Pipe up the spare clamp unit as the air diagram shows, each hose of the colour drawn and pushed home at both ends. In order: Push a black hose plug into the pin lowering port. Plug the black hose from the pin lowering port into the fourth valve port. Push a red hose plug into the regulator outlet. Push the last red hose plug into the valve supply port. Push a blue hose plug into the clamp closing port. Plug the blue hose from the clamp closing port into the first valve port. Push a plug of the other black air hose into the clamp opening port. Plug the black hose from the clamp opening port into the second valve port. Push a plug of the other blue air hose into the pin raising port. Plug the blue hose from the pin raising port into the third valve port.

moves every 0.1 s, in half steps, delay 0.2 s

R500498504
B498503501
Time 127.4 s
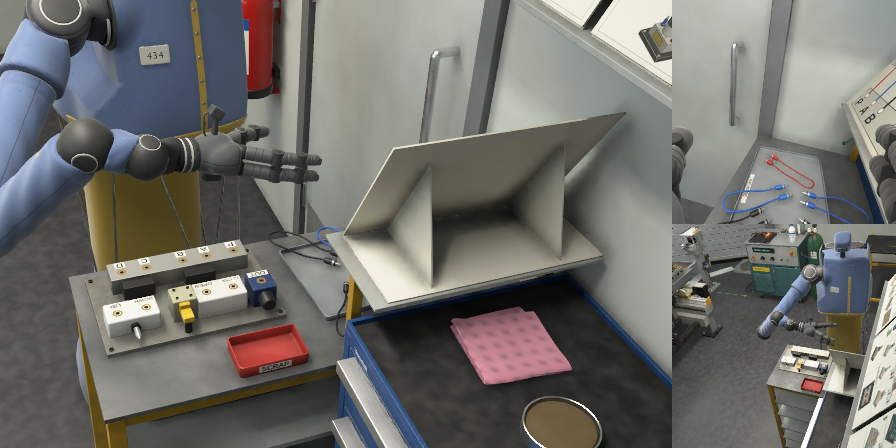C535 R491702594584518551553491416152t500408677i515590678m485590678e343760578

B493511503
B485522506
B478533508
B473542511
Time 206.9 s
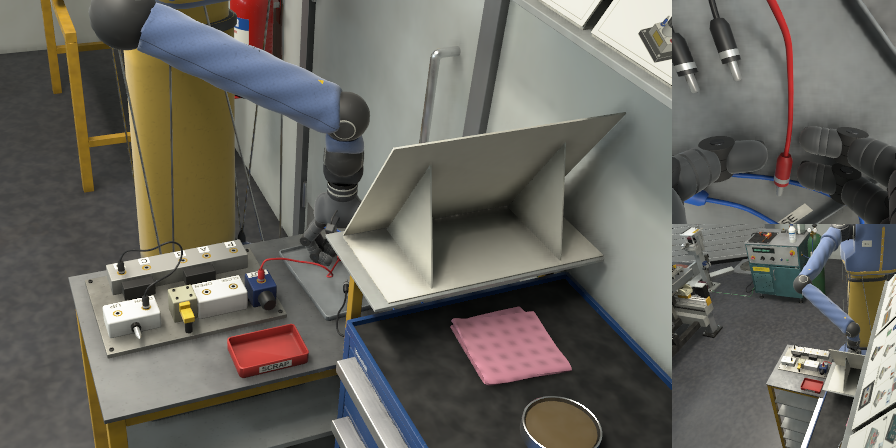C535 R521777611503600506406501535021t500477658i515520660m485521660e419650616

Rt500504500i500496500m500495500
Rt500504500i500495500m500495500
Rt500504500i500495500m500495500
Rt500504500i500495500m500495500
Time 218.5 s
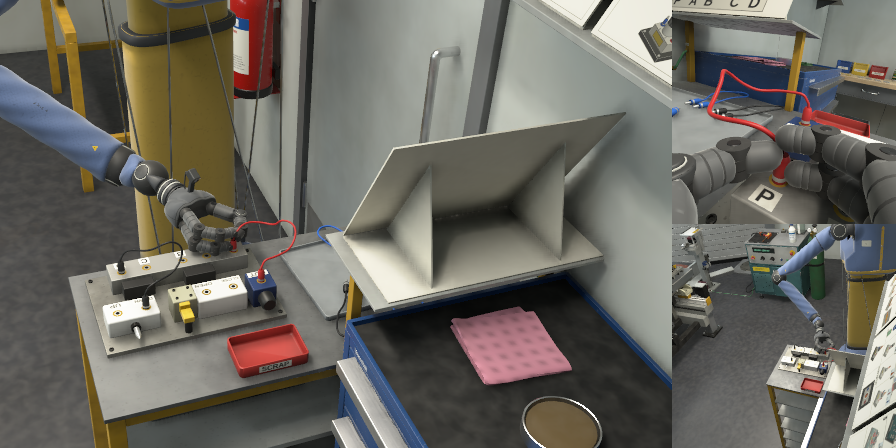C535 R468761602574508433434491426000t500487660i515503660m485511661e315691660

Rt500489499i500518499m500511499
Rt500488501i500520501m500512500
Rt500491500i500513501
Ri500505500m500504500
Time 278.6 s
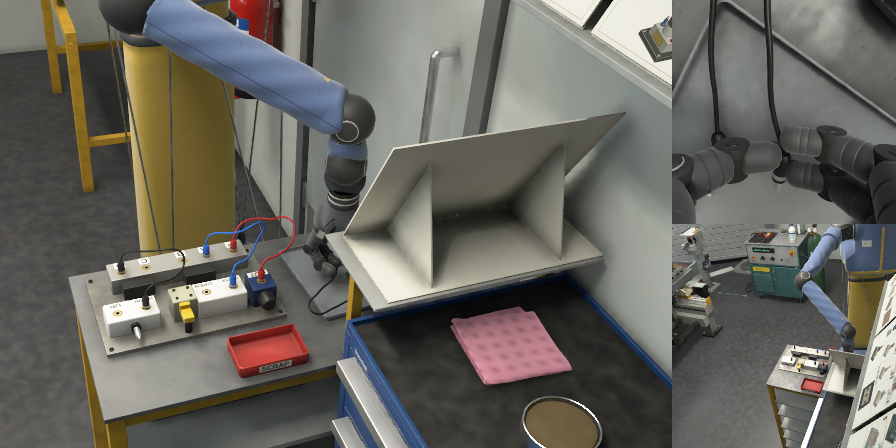C535 R520771595500600506417497555000t500486658i515506658m485512660e424642615

hold
hold
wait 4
R500484504
R502470502t500515490i500491495m500484492
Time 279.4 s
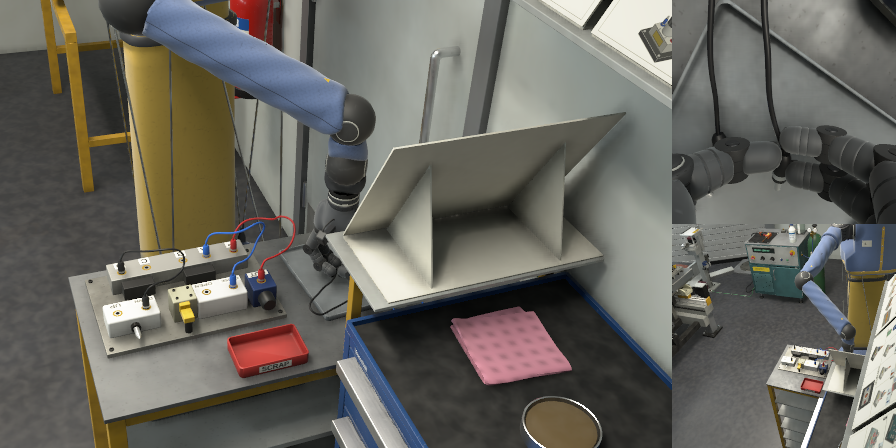C535 R520771595500600506417497555000t500487658i515506658m485512660e424641615

R504456500498500498500t500516490
R504444500496502496500i500491495m500483491
R502428498494504494500t500517489i500491495
R504414498492506492500m500482491
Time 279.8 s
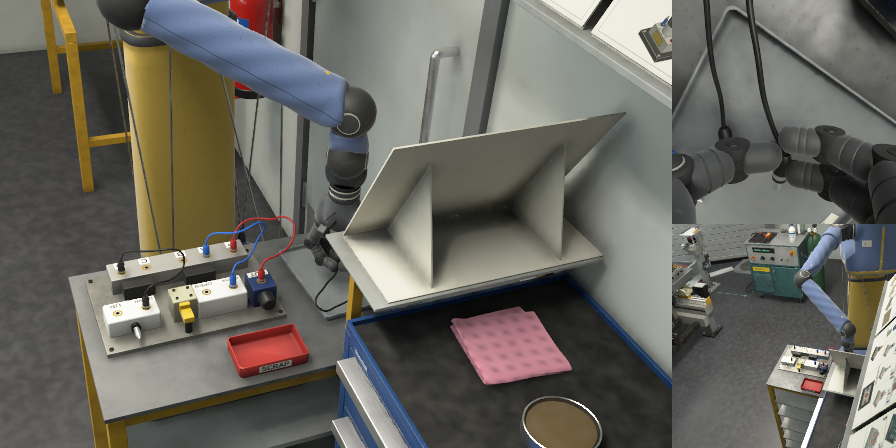C535 R520766595501600505417498556000t500487658i515505658m485512660e422639615

R506400498489512488500
R506392498489518484500
R506384496489526482500e439454489
R506378496489534478500e438452491
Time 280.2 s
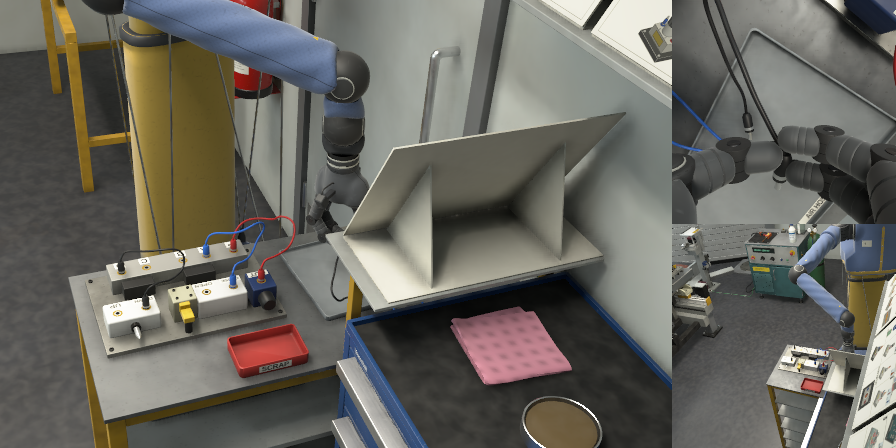C535 R521750594507600499420506560000t500487659i515505658m485512661e413631612

R506380498489540474500
R506384498489546472500
R504398500493554468500
R504402498496560464500
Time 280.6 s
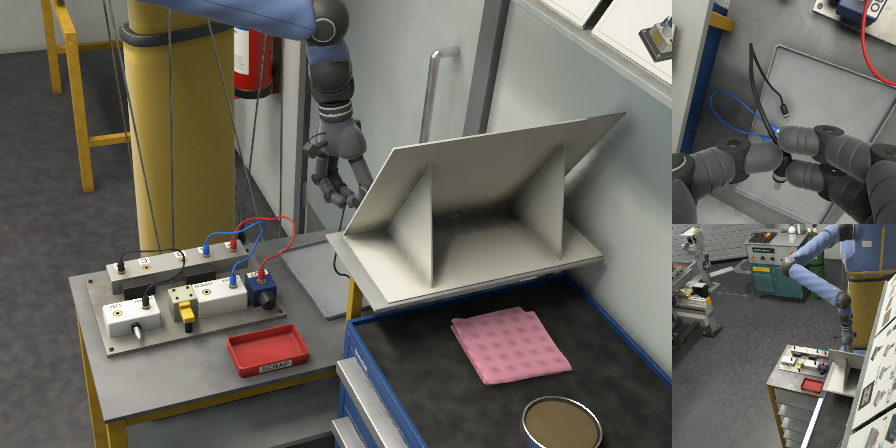C535 R522728592519598489435521573000t500487659i515504658m485512661e399620610

R500414494500564464500
R496424492504564462500e444502502
R492434490508564460500e442506503
R483442487512564457500e436514505
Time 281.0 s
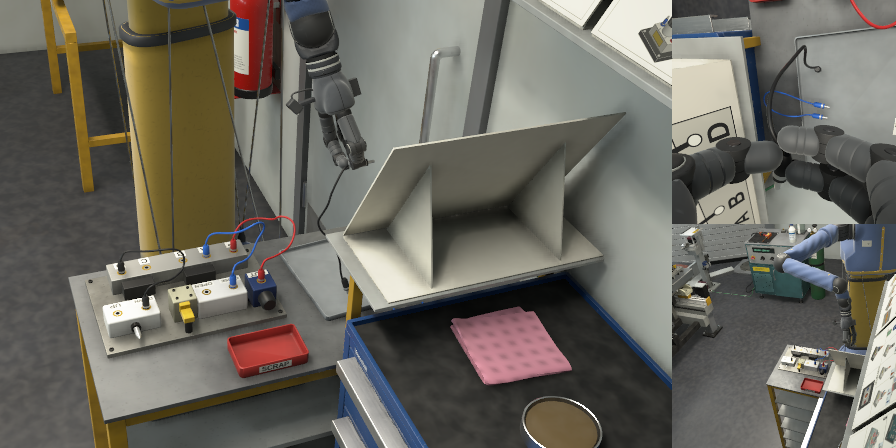C535 R523707591534590473476536590000t500487659i515504658m485512661e386618610

R477454483514560455500e430524509
R473458477516558453500e420526509
R463470474518556451500e413532516
R459472470520554449500
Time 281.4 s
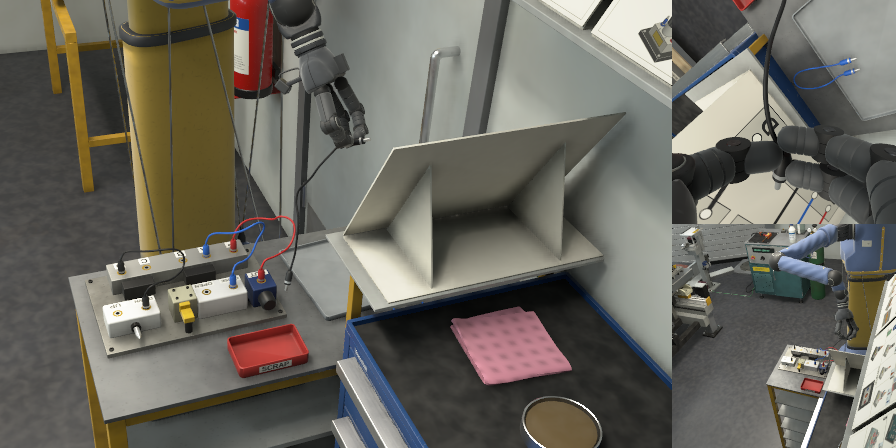C535 R520692587545579459536526590000t500487659i515504658m485512661e374620611

R452482466522552447500
R450486462522550445500
R446494460524548445500
R444498460528546445500e404532538
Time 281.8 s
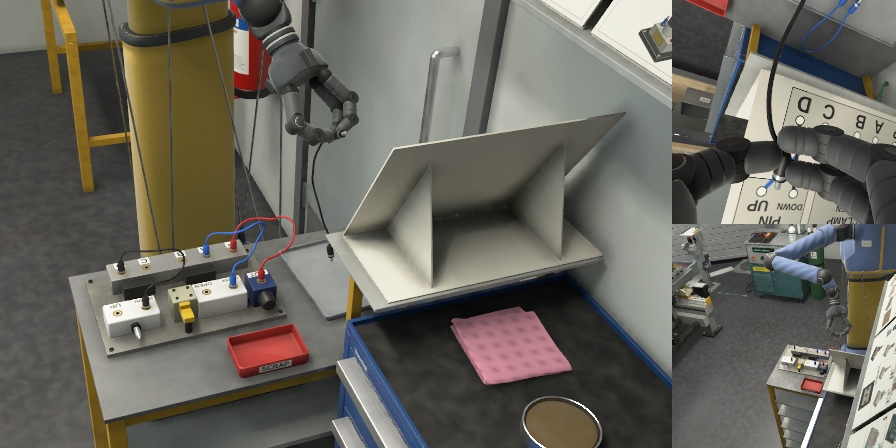C535 R512687579554568450573493568000t500487659i515504658m485512661e356626615

R442500458530544445500e408526540
R442498458532542445500e412522540
R442500458534542444500e422524539
R442498458536540444500e432518539
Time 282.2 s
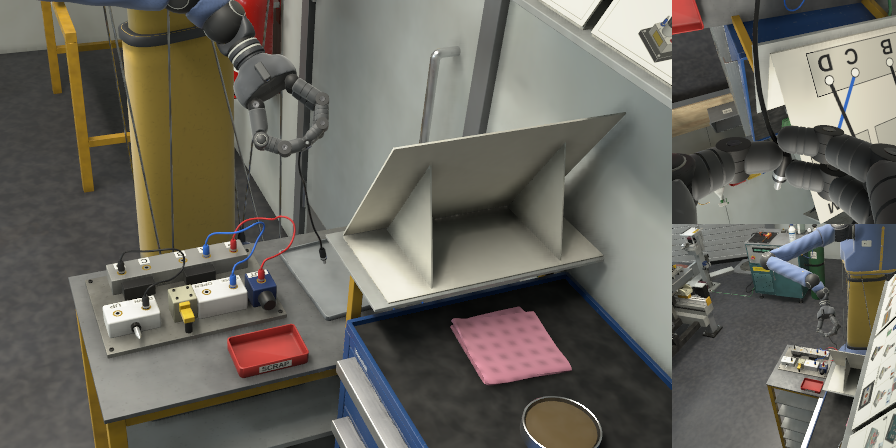C535 R500686570559556442580452535000t500487659i515504658m485512661e338633622

R442500458538538446500e437508535
R442500456540536448500e441504533
R442500456544536448500e449502530
R442498458546536448500e455498528
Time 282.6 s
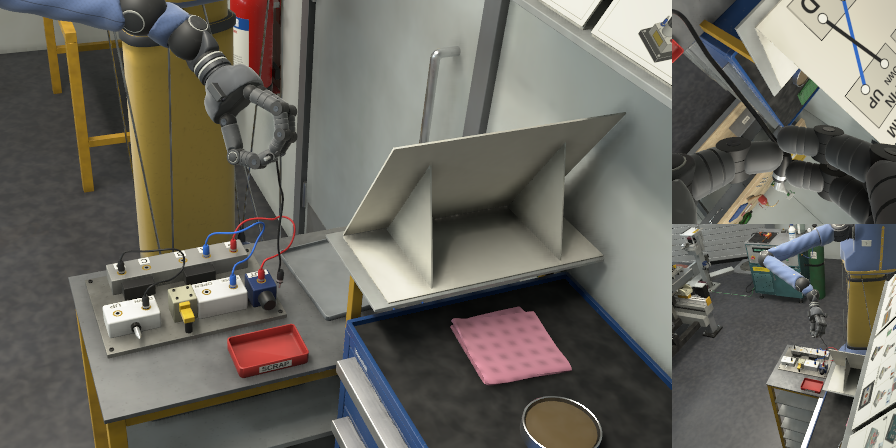C535 R488686560562548438558419495000t500487659i515504658m485512661e324635629

R440498459546536450500e459494526
R442496458546534450500
R438496455548534450500
R438498457546534452500
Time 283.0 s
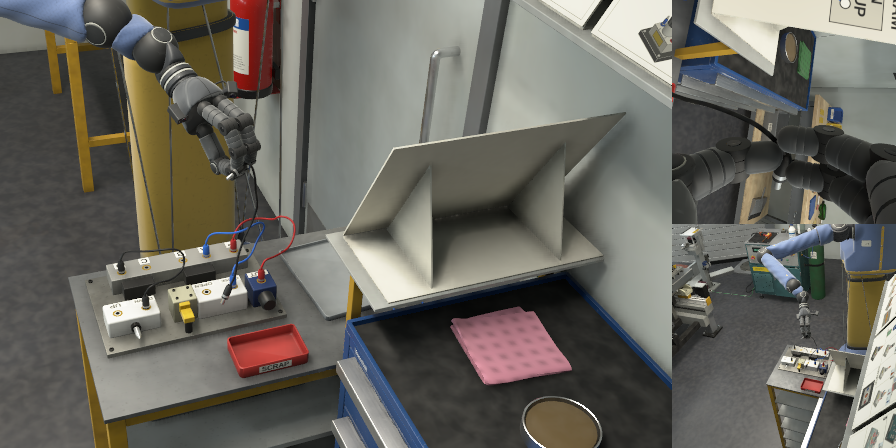C535 R475686551562545436518412456000t500487659i515504658m485512661e314635635

R434498451546534452500
R430502449546534452500
R424508445542530456500
R424516445536526462500
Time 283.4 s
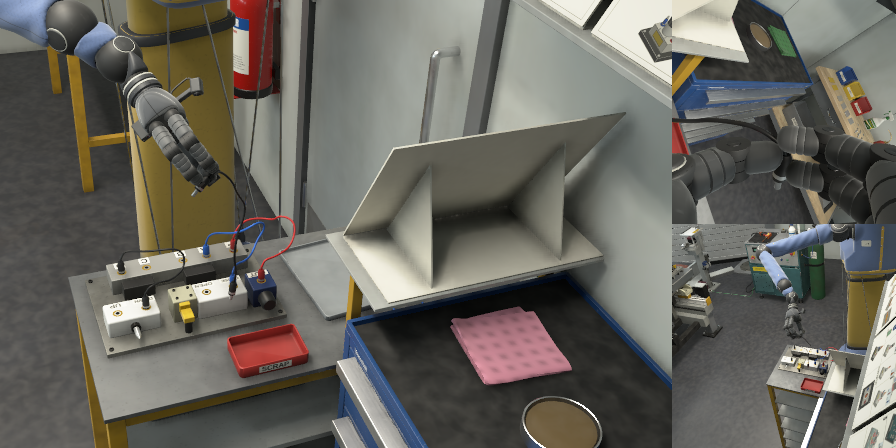C535 R462686540563544436474434429000t500487659i515504658m485512661e307633640

R426520447533524467500
R434520451527520471500e486492511
R440518455521516477500
R444518460517514483500
